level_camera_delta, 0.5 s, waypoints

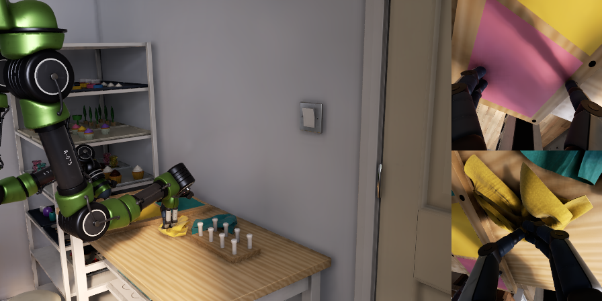R -220 576 1462, -15 96 22, 45 26 -85, 0, tips 0 -8 145, 12 2 146, -12 3 147. L -459 573 1519, 0 100 1, 85 1 -53, 126, tips 0 74 144, 12 -72 145, -12 -73 145. Base. Camera 1383, -1 21 98, 100 3 0

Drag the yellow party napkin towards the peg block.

R498502494499499501500t500533477i500475485m500475484 L499516502499499500489t500494502i500505502m500506503 B500500500
